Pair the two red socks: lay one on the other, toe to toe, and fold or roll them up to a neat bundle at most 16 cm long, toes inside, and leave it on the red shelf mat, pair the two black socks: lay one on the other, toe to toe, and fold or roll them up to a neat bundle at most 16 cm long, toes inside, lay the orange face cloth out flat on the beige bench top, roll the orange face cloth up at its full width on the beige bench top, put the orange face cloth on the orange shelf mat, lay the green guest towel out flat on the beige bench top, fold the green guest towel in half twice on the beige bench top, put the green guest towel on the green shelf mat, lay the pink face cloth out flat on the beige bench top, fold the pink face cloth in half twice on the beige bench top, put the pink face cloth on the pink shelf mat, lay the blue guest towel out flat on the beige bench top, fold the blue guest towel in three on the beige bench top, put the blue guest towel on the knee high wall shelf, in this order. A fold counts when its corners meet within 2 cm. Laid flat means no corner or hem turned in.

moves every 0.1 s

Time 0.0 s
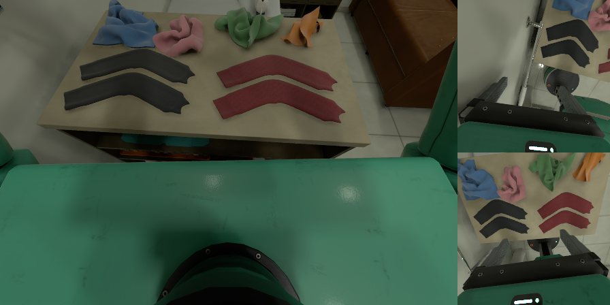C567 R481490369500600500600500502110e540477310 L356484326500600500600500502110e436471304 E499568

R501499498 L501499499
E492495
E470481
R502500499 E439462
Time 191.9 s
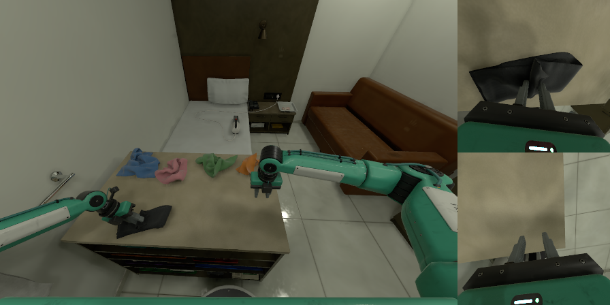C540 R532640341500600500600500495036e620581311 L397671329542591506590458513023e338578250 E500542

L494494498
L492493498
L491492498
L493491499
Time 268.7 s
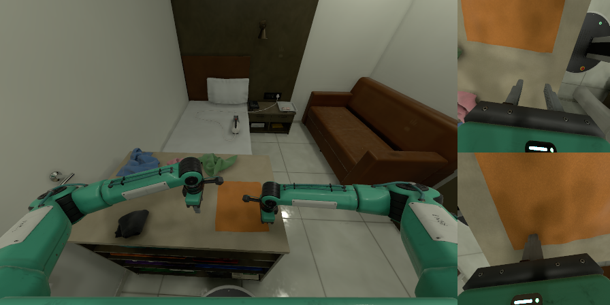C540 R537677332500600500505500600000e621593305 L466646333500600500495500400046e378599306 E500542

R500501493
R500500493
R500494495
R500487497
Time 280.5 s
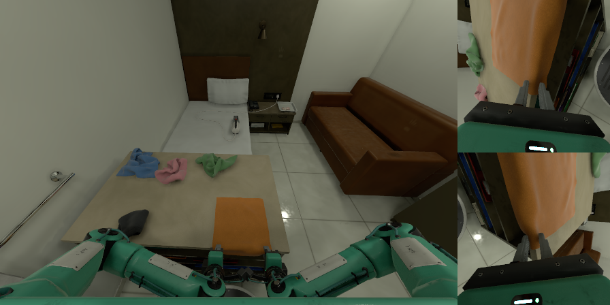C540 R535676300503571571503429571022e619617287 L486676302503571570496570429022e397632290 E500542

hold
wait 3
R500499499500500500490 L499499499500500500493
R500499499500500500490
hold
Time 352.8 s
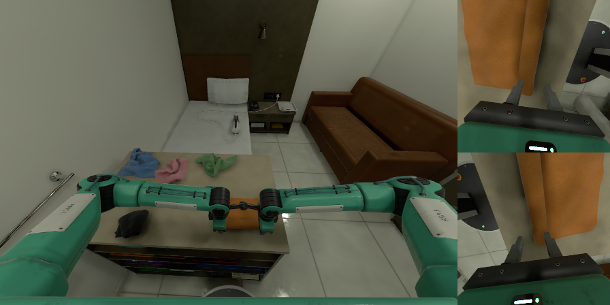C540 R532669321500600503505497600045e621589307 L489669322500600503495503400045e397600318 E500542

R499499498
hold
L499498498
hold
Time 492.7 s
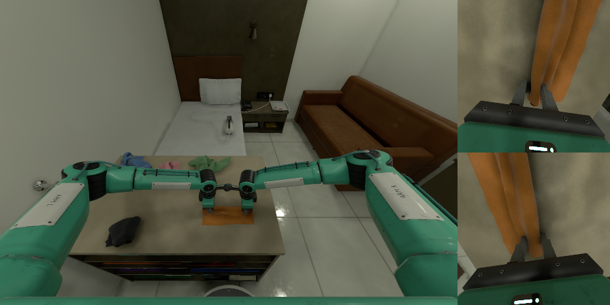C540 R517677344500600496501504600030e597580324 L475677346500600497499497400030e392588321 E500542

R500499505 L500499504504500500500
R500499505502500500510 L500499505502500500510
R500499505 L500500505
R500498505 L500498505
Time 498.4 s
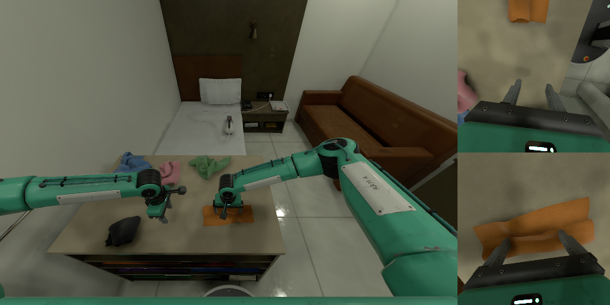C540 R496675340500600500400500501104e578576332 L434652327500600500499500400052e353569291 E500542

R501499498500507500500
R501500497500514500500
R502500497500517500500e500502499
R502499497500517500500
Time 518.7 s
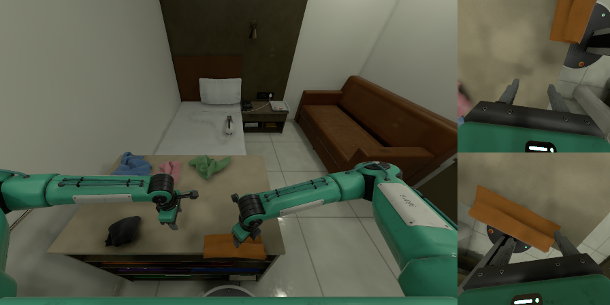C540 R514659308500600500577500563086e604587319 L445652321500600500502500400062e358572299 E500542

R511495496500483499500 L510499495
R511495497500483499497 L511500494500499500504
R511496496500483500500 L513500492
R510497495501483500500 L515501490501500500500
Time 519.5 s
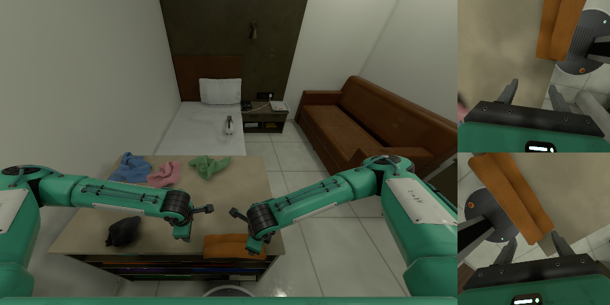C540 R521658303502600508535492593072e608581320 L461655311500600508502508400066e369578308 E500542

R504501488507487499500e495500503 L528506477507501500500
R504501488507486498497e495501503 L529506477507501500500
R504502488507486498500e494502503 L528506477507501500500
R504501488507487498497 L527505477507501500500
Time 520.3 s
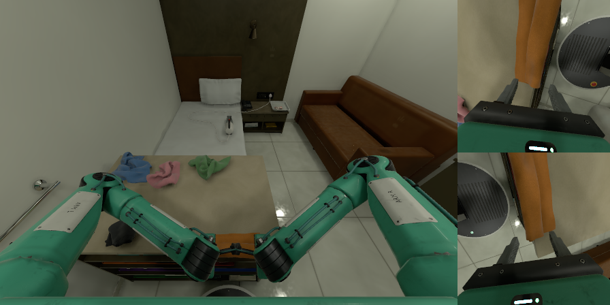C540 R524661295501594533500467594066e601584322 L481661295500594533500533406066e398598319 E500542

R500511496517500500500 L504511494517500500500
R500512497518500500500 L501512497517500499500
R499513497518500500500 L500513498518500500500e520515498
R499513498517500500500e484530491 L500513498518500500500
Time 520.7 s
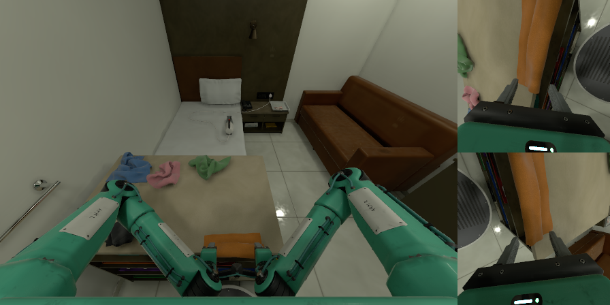C540 R524667294500583556500444583066e593597321 L482667294500582557500557418066e407607318 E500542

R500512498517500500500e492534485 L500512498517500500500
R501511498516500500500e496534482 L500512497516500500500
R501506498511500500500e498521488 L500507498510500500500
R500502498
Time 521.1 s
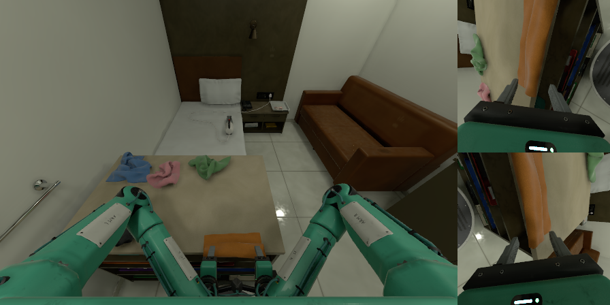C540 R524671293500570571500429570066e590610315 L481671294500571571500571429066e415613316 E500542

hold
hold
hold
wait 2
L499500499
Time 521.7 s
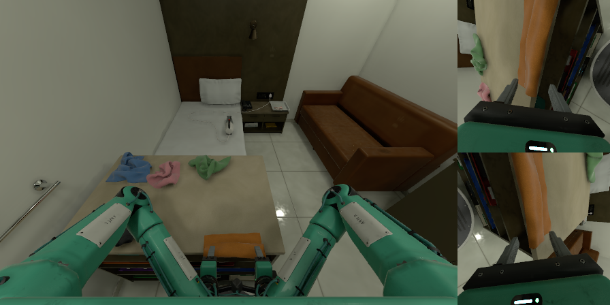C540 R524671293500571571500429571066e590610315 L481671294500571571500571429066e415613316 E500542

hold
hold
hold
R500505505499500500500e510501495 L500505504
R500511510e519503490 L501511510
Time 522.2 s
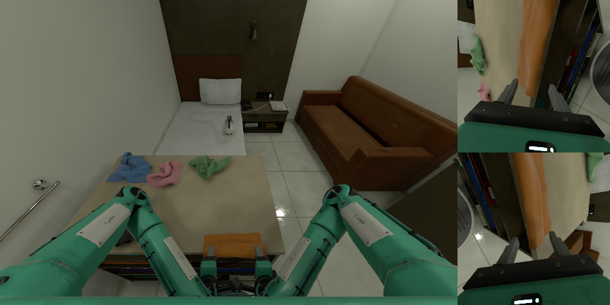C540 R524672294501571571500429571066e592610314 L481672294500571571500571429066e414613316 E500542

R500513512499500500500e520505487 L501513512499500500500e488500497
R499513511499500500493e518505487 L500512512499500500493e482505491
R499511507e514506489 L499511508499500500500e484507490
R499509503500499500493e510505490 L499509503500501500493e489507491
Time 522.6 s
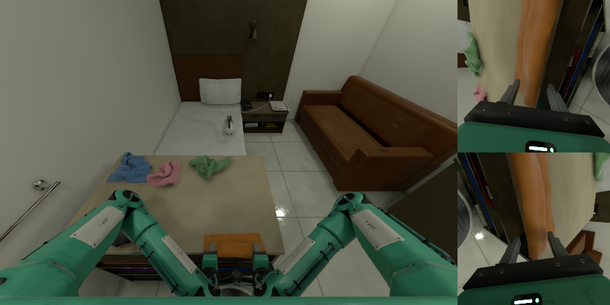C540 R524678299501572569500431572059e598613308 L481678299500572570500570428059e409615313 E500542

R500508502e508506491 L500508502500501500500e492507492
R500507502500500500492e508505492 L500508502500500500492e492506493
R500503502e507504493 L500504502e495503496
R500499502500500501492e508502493 L499499502500500500492
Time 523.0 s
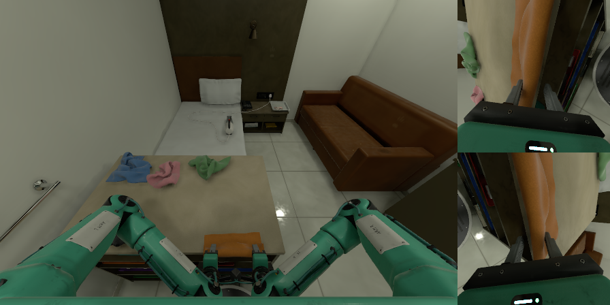C540 R524680300501572569500431572044e601615305 L481681301500572570499570428045e406617310 E500542

R500497503e508502494 L499497503
R500498502498500500496e508501494 L499498502498500500496
R500497502493500500500 L499498502493500500500
R500498501487500500497 L499498501487500500497
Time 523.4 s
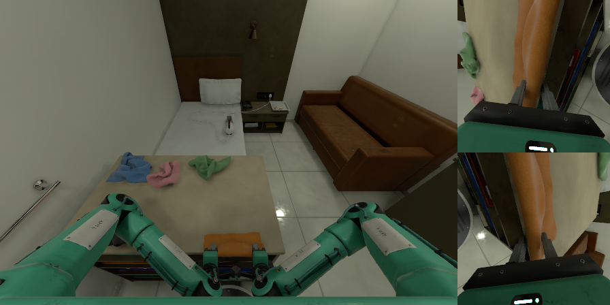C540 R524679302500575566500434575033e605615303 L481680302500574567499567426034e404616311 E500542

R500497500484500500500 L500497499484500500500
R500497499484500500500 L500497499483500500500
R500497499484500500497 L500497499484500500497
R500497499485500500500 L500497499486500500497e490486505
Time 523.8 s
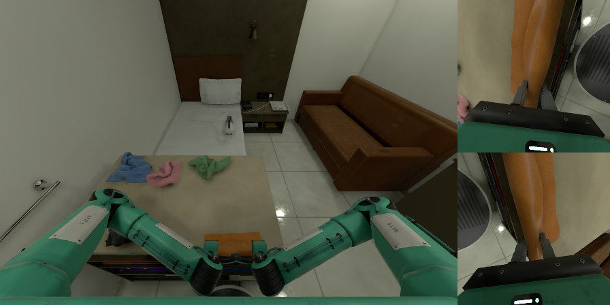C540 R524678302500588547500453588027e609609304 L481678302500588547499547412028e399610313 E500542

R500498499486500500500 L500498499486500500500e491487505
R500498499486500500500 L500498499486500499497e491488504
R500498499486500500500 L500498499486500499500e491489503
R499498500486500500497 L500498499486500500500e493489503
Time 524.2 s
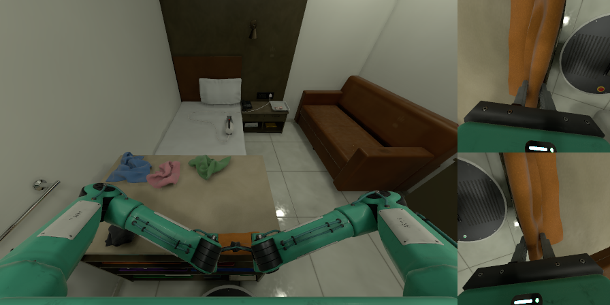C540 R524677301500596527500473596027e612604306 L481677302500596528499528404025e395605314 E500542

R499497500485500500500 L500498500484500500500
R500497500483500500500 L500497500483500500497
R500497500483500500500e503486506 L500497500483500500496
R500497500484500500494e501487506 L500497500484500500496
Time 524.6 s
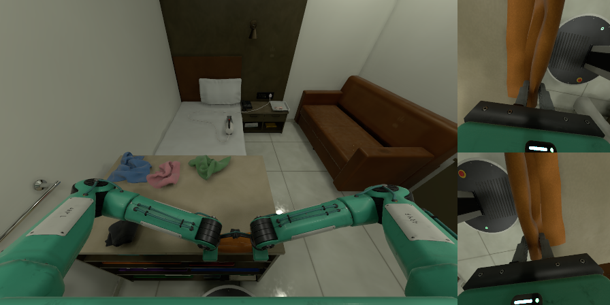C540 R524676302500600504500496600024e613599308 L481677302500600504499504400021e393601315 E500542

R500497501488500500500 L500498501488500500500
R500498502493500500495 L500498502493500500495
R500499502496500500500 L499498502496500500500
R500499502497500500495 L499499502497500500496
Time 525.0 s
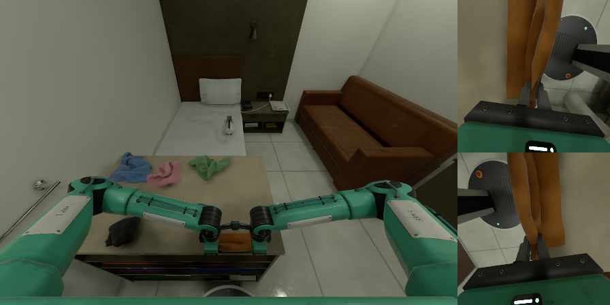C540 R524676302500600491500509600015e613597309 L482676302500600491499491400014e392599316 E500542

R500499503497500500500 L500500502497500500500
R500499502496500500500 L500500502497500500500
R500499501
L499500500499500500500
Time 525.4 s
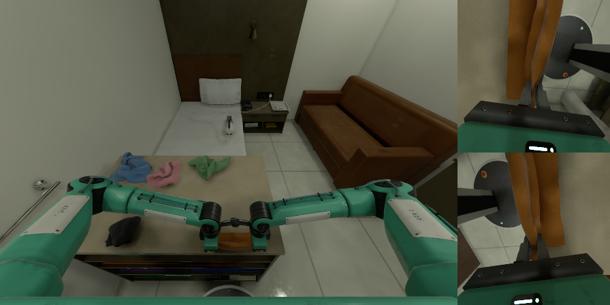C540 R524676304500599486500514599014e613596310 L481676304500599487499487401011e392599316 E500542

hold
hold
R500500500499500500490 L500500501499500500497
R499500501498500500500 L500500502
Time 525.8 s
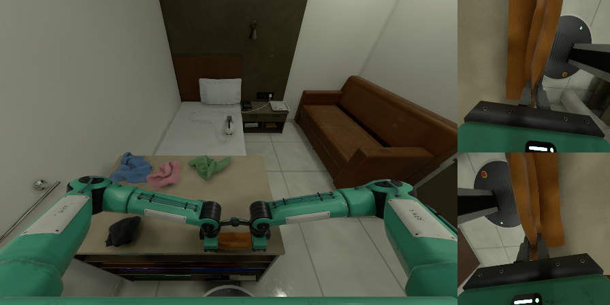C540 R524676304500599485500515599014e613596310 L481676304500599485499485401009e392599316 E500542

R499500501498500500500 L500500502498500500497
R500500501497500500500 L499501501497500500500
R500498501491500500500 L498500501491500500500
R500496502486500500500 L498497501486500501500
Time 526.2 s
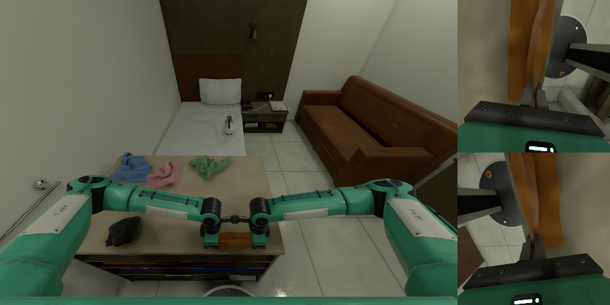C540 R524676304500598480500520598005e612596310 L482676305500598481499481402006e392598316 E500542

R500494503483500500507 L499495502483500501500
R500494503483500500500 L500495502483500500500
R500495503483500500500 L500496503483500500500
R500496504484500500500 L500497505483500500500
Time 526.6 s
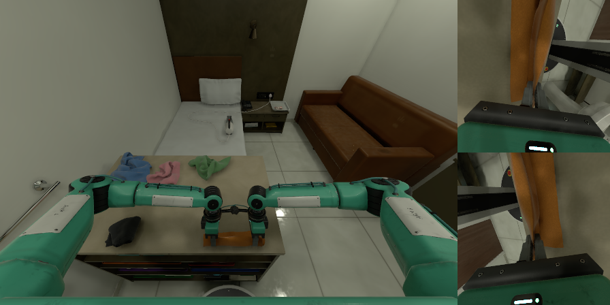C540 R524674306500589454500546589006e610596312 L481674306499589455499455411006e394599317 E500542

R500497506484500500500 L500497506484500500500
R500498506484500500500 L500497506484499500500
R500499505486500500500 L500498505486500500500
R500500504488500500500 L500500504488500500500
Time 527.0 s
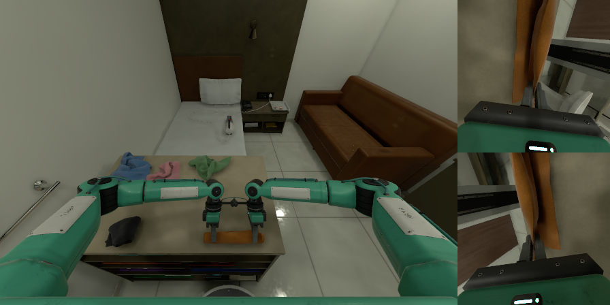C540 R524673309499577436500564577006e606599313 L481673309500578437500437422006e398602317 E500542

R500501503489500500500e486505506 L500501503489500500500e512505503
R500501503489500500500 L500501503489500500500
R500500502493500500500 L499500503
L499500500498500500500
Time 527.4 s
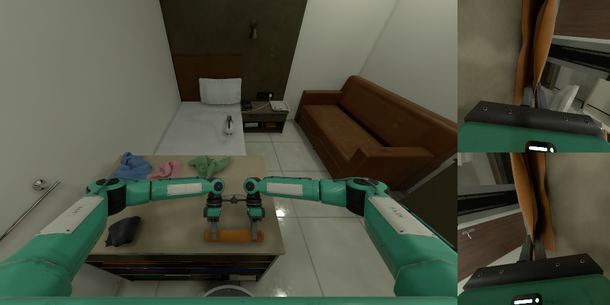C541 R524673310499565424500576565006e601601314 L481673311499566425500425434006e402604317 E500542

R500500499
hold
hold
R500500501506500500514 L500500501505500500514
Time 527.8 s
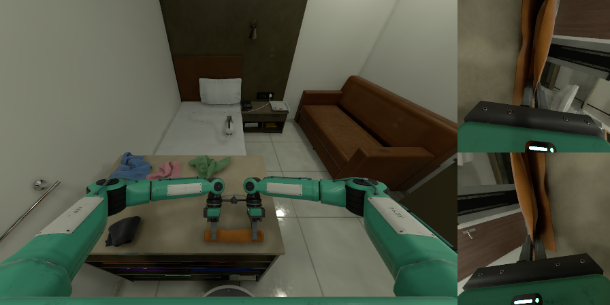C540 R524673311499565424500576565006e601601315 L481673311499566425500425434006e402604318 E500542

R500500502511500500507 L500499502511500500507
R500499501513500500500 L500498502513500500500
R500498502513500500497 L500499502513500500505
R500499503514500500500 L500499503514500500500
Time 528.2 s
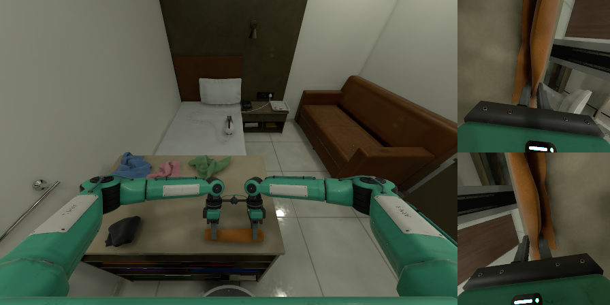C540 R524673312499577437500563577020e605598314 L481673312499578437499437422018e398601318 E500542

R500500504515500500504 L500499505515500500507
R499500504515500500500 L500500505515500500500
R499499505515500500508 L500500504515500500508e494490502
R500499506516500499500 L499500505516500500500e494490502
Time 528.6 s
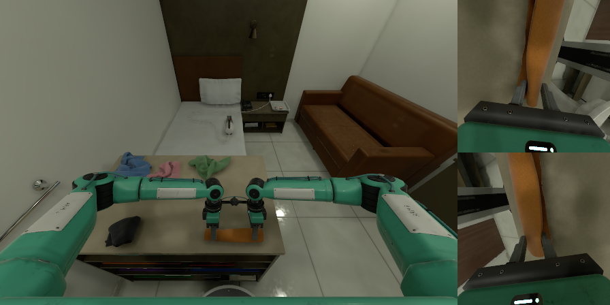C540 R524673314500589455500545589032e609594314 L482674314499590456500456410033e395597318 E500542

R500500506517500499508 L499500507517500500508e494491502
R500500506518500500500 L500500507517500500500
R500499507517500500506e505493500 L500499507517500500506
R500499507515500500500e503494500 L500499506515500499500
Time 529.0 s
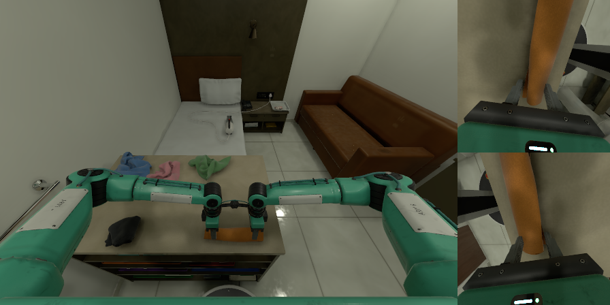C540 R524673317500598480500520598046e611591313 L481673318499598480500480402047e393593319 E500542

R500500506513500500506e502497499 L500500505513500499506
R500501505512500500500e502500499 L500500506512500500500
R500500505511500500504 L500499505511500500504
R500494504 L500494504
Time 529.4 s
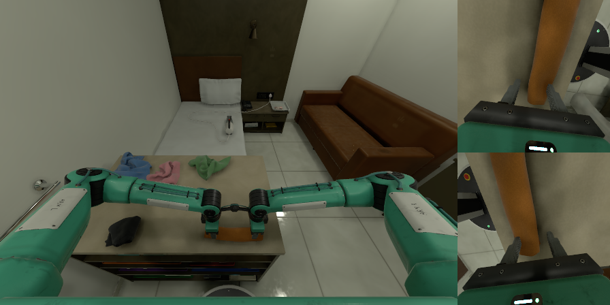C540 R524674320500600496500504600056e612591313 L481674320500600497499497400057e392593319 E500542

R500488501502500500505 L499489502502500500505
R500485496 L499485496
R500483490500500500505 L500483490500500500505
R500482487 L499482487
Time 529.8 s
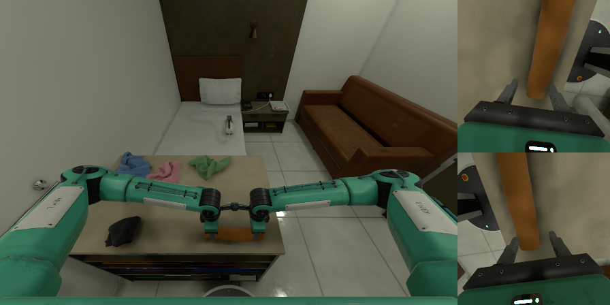C540 R524668319500600499500501600066e613588313 L481668319500600500499500400067e391590319 E500542

R500483487 L499483487
R500489492 L500489492
L500496497
hold
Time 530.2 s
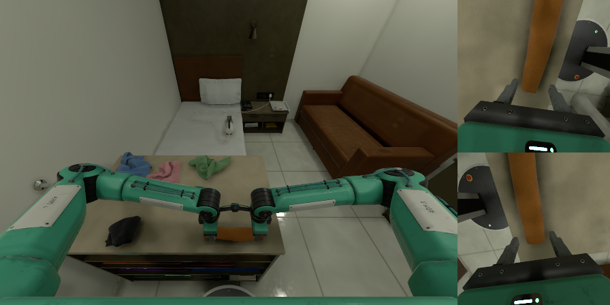C540 R524663316500600499501501600066e614587313 L481663316500600500499500400067e390589320 E500542

hold
L500499499
hold
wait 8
R493499497 L489489498500495500503
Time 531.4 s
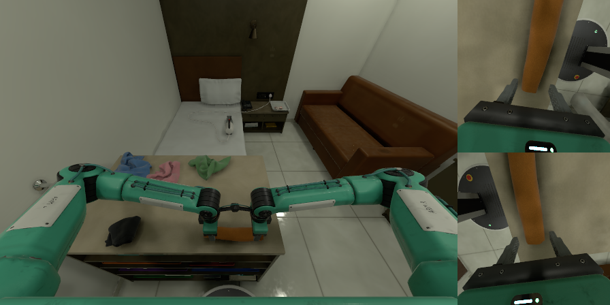C540 R524663316500600499501501600066e614587313 L481663316500600500499500400067e390589320 E500542

R487499496501500500503 L477479497500490500496
R485498496 L471475498500489500500
R485498496500500500495 L471475497500489501500
R486499497 L472475498500488501500e473481487
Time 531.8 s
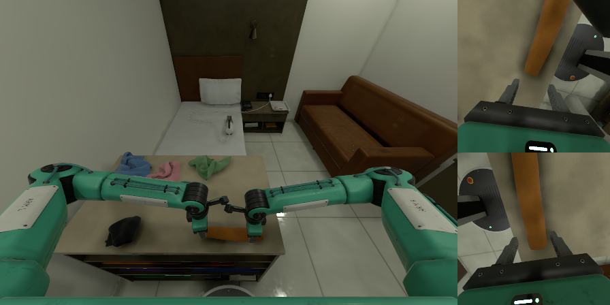C540 R518663315500600500500500600064e609589316 L471654315500600500515500401063e379583315 E500542

R486499497 L472475497500488500500
R486500496499500500500 L472471495500486500500
R485501495 L472467492500484500503
R485501496499500500500 L472465491500483500500
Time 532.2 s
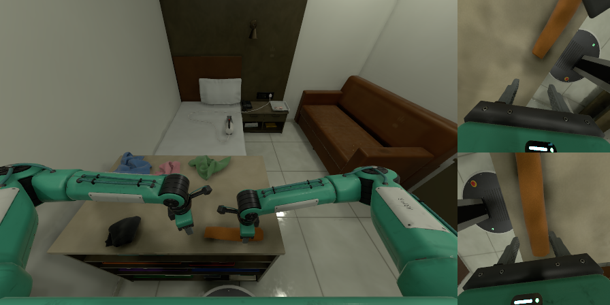C540 R512663313500600499500501600064e603591318 L458641314500600500535500406066e366575306 E500542

R485500497498500500500e485502507 L472465490500483501494
R486501497e485501507 L472465490500483501500
R486501497499500500500 L472465491499483500500
R486501496498500500500 L472466490499483500500
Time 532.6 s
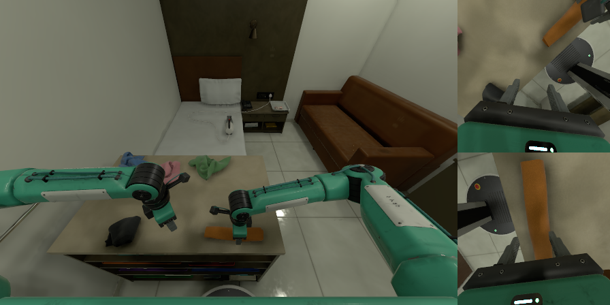C540 R507664312500600496500504600064e596592321 L447628310500600501556500417060e354567295 E500542

R487502496 L474468490500484501500
R492508498 L484480493500490501500
R498514500
R501518500
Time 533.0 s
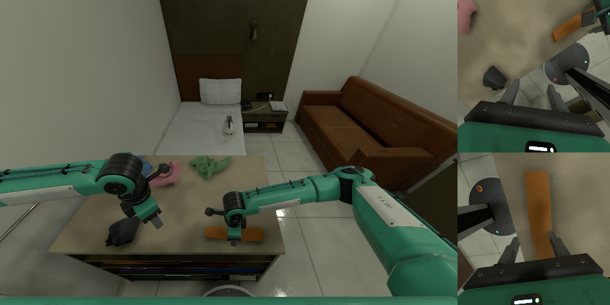C540 R502667312501600495500505600064e593595322 L438618308500600500570500429060e349562286 E500542

R501518499
R501517499 L501499499500500500500
R500515498
R501511498
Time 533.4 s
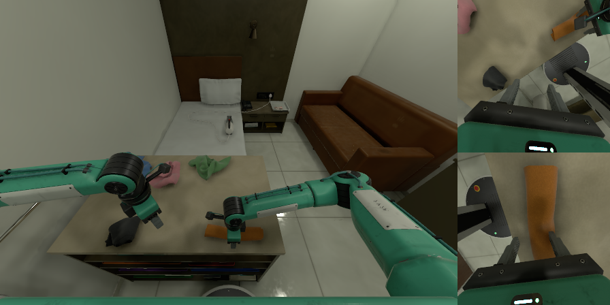C540 R502675312500600495500505600064e592599320 L438618308500600500570500429060e348562286 E500542

hold
hold
hold
R501501499499500500500
hold
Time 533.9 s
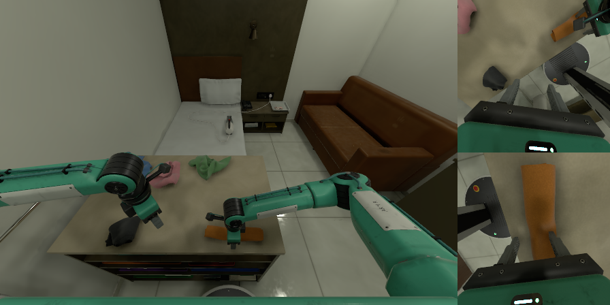C540 R502676312500600495500505600064e592599320 L438618308500600500570500429060e348562286 E500542

L502499499
hold
L501499500
hold
